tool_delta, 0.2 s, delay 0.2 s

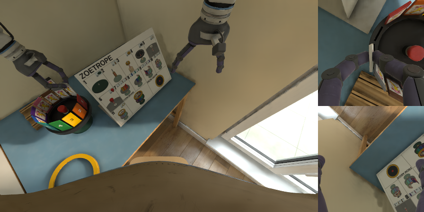R 119 285 301, 0 100 0, -100 0 0, 126, tips 0 -74 146, 0 74 147. L -387 397 334, 34 94 -1, -15 4 -99, 0, tips 0 8 146, 0 -7 146. Base. Camera 1328, 0 86 50, 100 0 0

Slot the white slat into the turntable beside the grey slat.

R500500500i500500500 L496502505500501500500t500490495i500516492 B500500500
